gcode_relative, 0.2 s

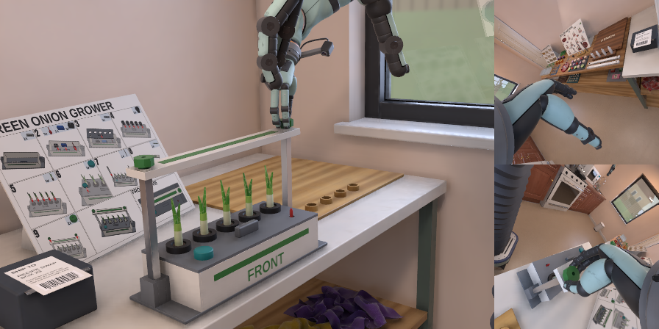R 324 -494 236, 0 0 -100, 52 85 0, 22, tips 12 23 104, 21 58 106, 5 56 105. L 457 114 383, 0 0 -100, -100 0 0, 81, tips 13 10 103, 18 -89 104, 3 -90 105. Base. Camera 613 518 421, -20 -95 -25, -97 22 -5

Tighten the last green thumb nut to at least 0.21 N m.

T1 G91 G1 X0.2 Y0.7 Z2.2 A0.0 B0.2 C11.8 S22.1
T1 M100 (thumb) -1.0 -3.9 0.6
T1 M100 (index) 0.4 3.3 -0.4
T1 M100 (middle) 0.0 3.0 0.2
T2 G91 G1 X0.2 Y0.4 Z-0.1
